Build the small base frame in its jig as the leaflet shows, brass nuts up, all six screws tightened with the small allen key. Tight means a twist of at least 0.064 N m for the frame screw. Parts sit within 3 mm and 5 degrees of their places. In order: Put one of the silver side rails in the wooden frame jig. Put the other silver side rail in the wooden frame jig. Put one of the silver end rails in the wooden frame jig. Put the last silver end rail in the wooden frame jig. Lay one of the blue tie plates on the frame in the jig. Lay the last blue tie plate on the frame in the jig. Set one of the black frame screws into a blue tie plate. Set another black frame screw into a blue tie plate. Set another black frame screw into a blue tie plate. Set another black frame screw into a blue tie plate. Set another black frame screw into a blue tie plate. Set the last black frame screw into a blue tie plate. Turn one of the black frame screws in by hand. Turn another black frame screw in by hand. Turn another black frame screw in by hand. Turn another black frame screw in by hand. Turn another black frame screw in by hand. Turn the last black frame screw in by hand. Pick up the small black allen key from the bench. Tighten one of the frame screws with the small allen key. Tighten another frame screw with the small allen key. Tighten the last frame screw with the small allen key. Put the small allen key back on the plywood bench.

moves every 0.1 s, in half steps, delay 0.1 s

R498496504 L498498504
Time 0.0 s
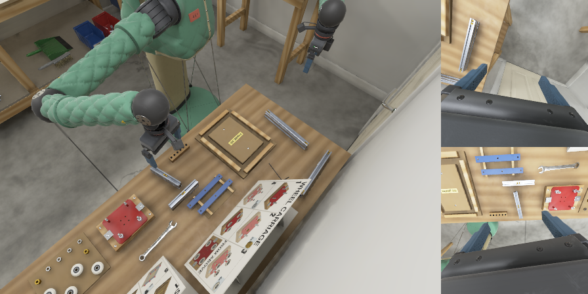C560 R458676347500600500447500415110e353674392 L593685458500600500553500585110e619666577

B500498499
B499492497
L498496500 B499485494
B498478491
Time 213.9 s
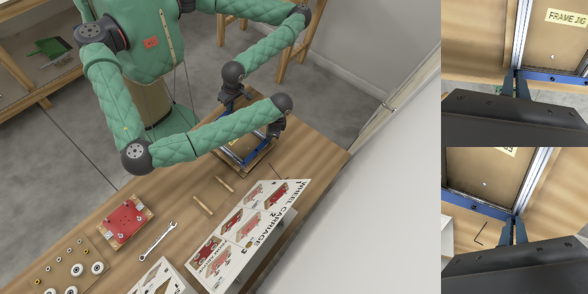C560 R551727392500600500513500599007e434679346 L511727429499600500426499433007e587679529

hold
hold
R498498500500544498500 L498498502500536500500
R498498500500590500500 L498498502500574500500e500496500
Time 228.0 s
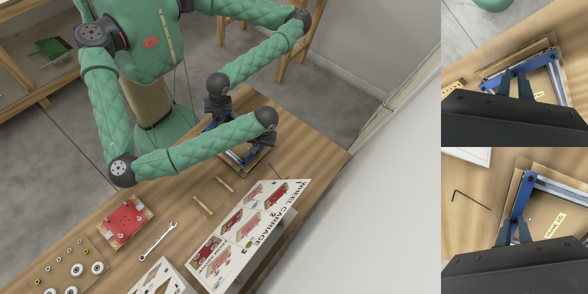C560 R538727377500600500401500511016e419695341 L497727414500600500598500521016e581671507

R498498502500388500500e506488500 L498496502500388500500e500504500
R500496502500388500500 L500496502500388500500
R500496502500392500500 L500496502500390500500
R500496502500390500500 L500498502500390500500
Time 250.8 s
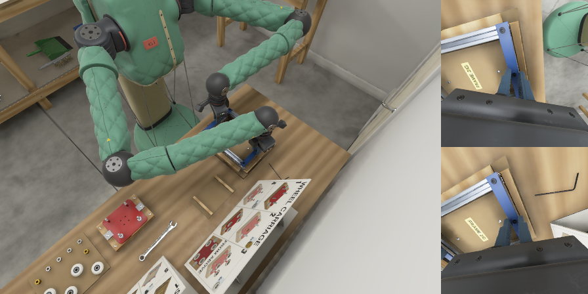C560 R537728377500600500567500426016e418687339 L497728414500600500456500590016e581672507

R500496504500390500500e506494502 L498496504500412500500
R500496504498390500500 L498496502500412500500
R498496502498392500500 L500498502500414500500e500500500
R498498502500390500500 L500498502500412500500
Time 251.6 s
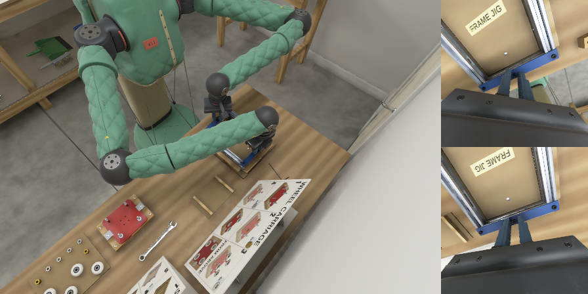C560 R537727377500600500571500571016e418683339 L497728414500600500402500482016e581671507

R500496502500398500500e510496503 L500496502500418500500
R500496502500434500500 L498498502500446500500
R500496502
R500498502500496500500
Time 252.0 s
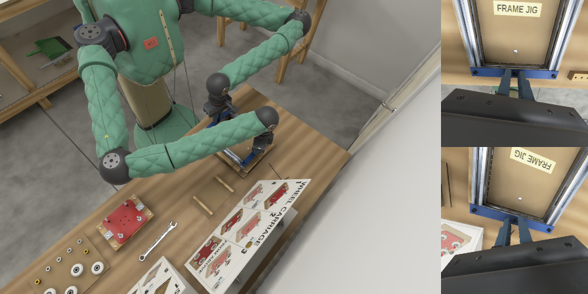C560 R537727377500600500520500598016e418681339 L497728414500600500421500439016e581672508

L500496502
R500496504500500500490 L500496502500500500491
R498496504
hold
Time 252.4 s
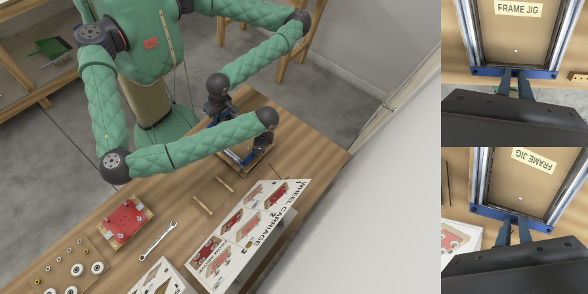C560 R538727377500600500520500598016e418682339 L497727414500600500421500439010e581672507

hold
R500498502
R500498502500500500497 L498498502498500500497
hold
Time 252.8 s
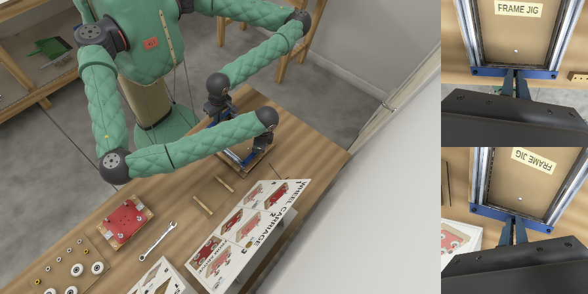C560 R537727377500600500520500598006e418682339 L497727414500600500421500439007e581672507

hold
R500498502500544498500 L500498502500536500500
R500498502500588498500 L500498502500572500500
R498498502500608500500e512512505 L498498502500586500500
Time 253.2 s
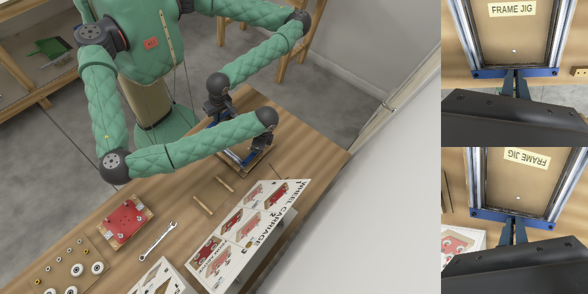C560 R537727377500600500540499592006e417682339 L497727414500600500411500454007e581672508

R498498502500608502500 L498498502500586500500
R500498504500606500500 L498498502500586500500
R500498504500610500500e510514505 L498498502500588500500e502502498
R498498504500608500500 L498498502498588500500
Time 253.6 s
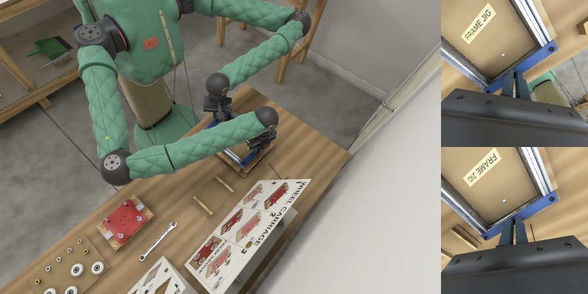C560 R538727377500600500593500536006e418684339 L497727414500600500401500515007e581672507

R498498502500608500500 L498498502498586500500
R500498502500606500500e512510505 L500498502500586500500
R500498502500608500500 L500498502500588500500
R500498502500608500500 L500498504500588500500
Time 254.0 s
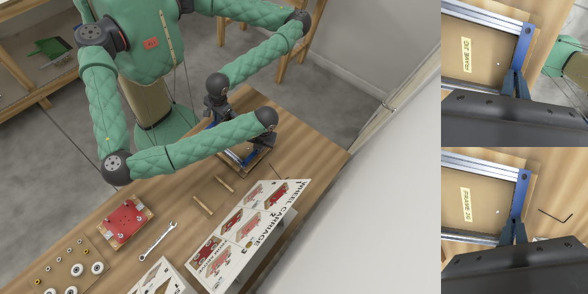C560 R538727377500600500592500460006e418685339 L497727414500600500430500571007e581672507

R498498502500608500500 L498498504500586500500
R500498502500610500500e510514505 L498498502500588500500e500502500
R500498502500608500500 L498498502500586500500
R500498502500606500500 L498498502500586500500
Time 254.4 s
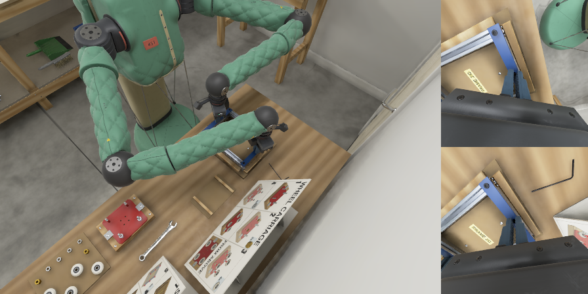C560 R537727377500600500535500406006e418687339 L497727414500600500486500599007e581672507

R500498502500608500500 L498498502500588500500
R500498502500608500500e508516506 L498498502500588502500
R500498502500608500500 L498498504500588500500
R500498502500608500500e508514506 L498498504500586500500
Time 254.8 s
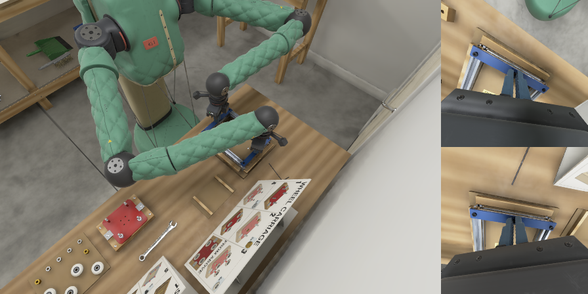C560 R537727377500600500459500409006e418690340 L497728414500600500548500588007e581672507

R500498502500608498500 L500498504502586500500
R500498502500608498500 L500498502502586500500
R500498502500602500500e508516506 L498498502500582500500e500502500
R500498502500566500500 L498498502500552500500
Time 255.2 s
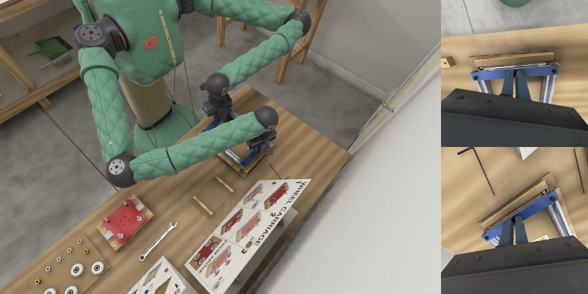C560 R537727377500600500406500465006e418693340 L497728414500600500591500542007e581672507

L498498504500520500500
hold
hold
R500498502500500500509 L498498504500498500509
hold
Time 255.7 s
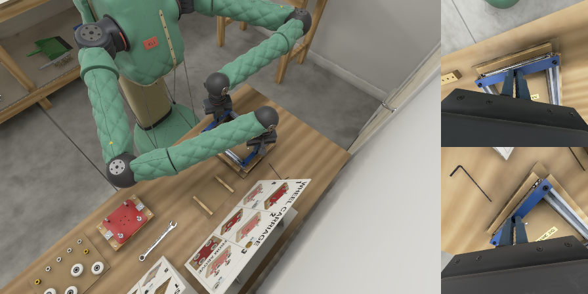C560 R537727377500600500401500484006e419693340 L497728414500600500596500527007e581671507

hold
R498496502
L500496502
R498492502 L500492502
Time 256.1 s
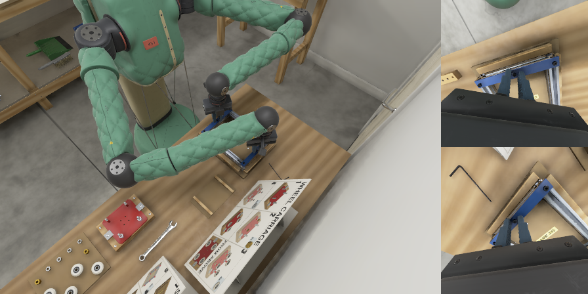C560 R538728377500600500401500484015e419693340 L497728414500600500596500528016e581671507

R500488502 L500488502
R500480502500494500500 L498482502500494500500
R498476500500486500500 L498476500500486500500
R496476498498466500500 L496476498500464500500
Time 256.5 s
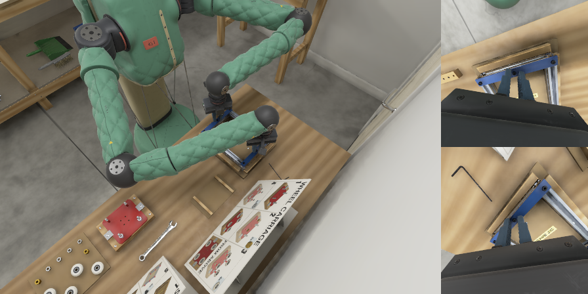C560 R537726377500600500402500483015e419692340 L497726414500600500596500529016e581670507

R492480494498446500500 L492480494500442500500
R490486493500422500500 L490486493500420500500
R487492489500406500500e494490496 L489492491500404500500
R487494489500398500500e490486495 L489494491500394500500
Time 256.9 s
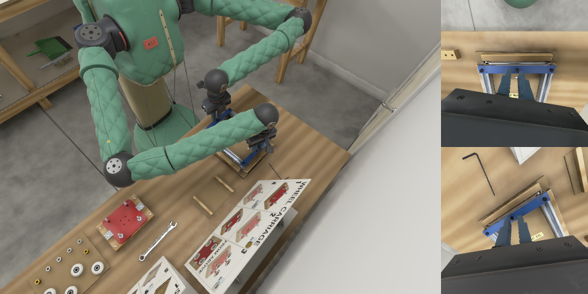C560 R536722375500600500415500448015e417690340 L496722413500600500577500563016e580668505

R487492489500396500500 L489496491500392500500
R485494489500396500500 L488496493498392500500e495500488
R485496489500394500500 L488496493498392500500e493494486
R487494489500394500500 L487494491500392500500
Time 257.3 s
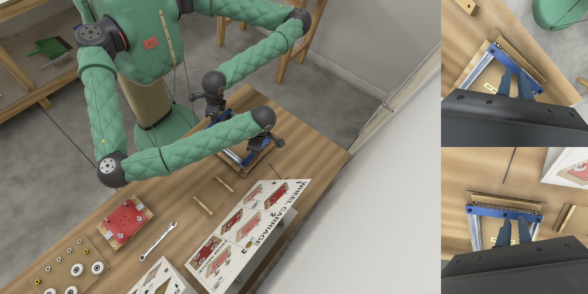C560 R533722372500600500474500404015e414687338 L493722411500600500510500599016e579667502

R487494489498394500500 L489494491500390500500
R487496489498394500500e490492497 L489494491498390500500
R485498489500396500500e490492497 L489496491498392500500
R487496489500396500500e494498498 L489496491500394500500
